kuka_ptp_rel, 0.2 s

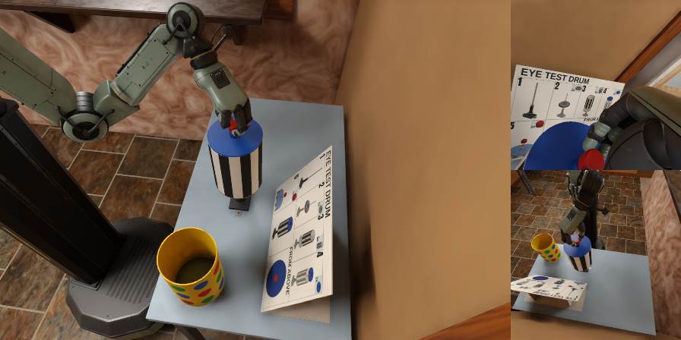R joints -37 16 113 -39 -111 53, 543 205 1132, 1 0 -100, 81 -59 1, 22, tips 20 33 149, 31 74 150, 8 75 151, -13 52 67. Torso joints 842. Camera 760 -339 1715, -17 57 -80, 96 27 -1

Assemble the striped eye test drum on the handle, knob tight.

PTP_REL {A1 0.00, A2 0.07, A3 -0.16, A4 0.01, A5 0.04, A6 0.04}
GRIP(23.3)
SET_thumb({thumb_x 0.0, thumb_y -3.1, thumb_z 0.0})
SET_index({index_x 0.0, index_y 2.1, index_z 0.1})
SET_middle({middle_x -0.2, middle_y 2.1, middle_z 0.0})
